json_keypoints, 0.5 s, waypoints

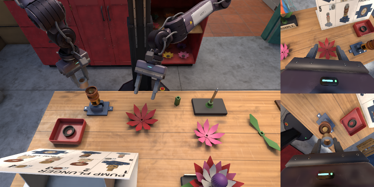R 435 -274 192, 0 0 -100, 75 -66 0, 40. L 517 -19 178, 56 -31 -77, -47 -88 0, 61. Base. Camera 927 -45 678, -64 1 -77, 6 100 -4
{"right": {"points": [435.6, -274.0, 312.5, 412.7, -254.6, 192.5, 457.8, -294.0, 192.5]}, "left": {"points": [449.1, 17.7, 269.6, 497.5, -54.8, 177.6, 536.1, 16.9, 177.4]}, "base": [0.0, 0.0, 0.000]}

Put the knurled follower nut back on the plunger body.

{"right": {"points": [452.1, -247.3, 304.6, 430.9, -233.4, 184.7, 471.9, -262.0, 184.5]}, "left": {"points": [449.4, 18.2, 269.2, 497.8, -54.4, 177.2, 536.3, 17.4, 177.0]}, "base": [0.0, 0.1, 0.000]}
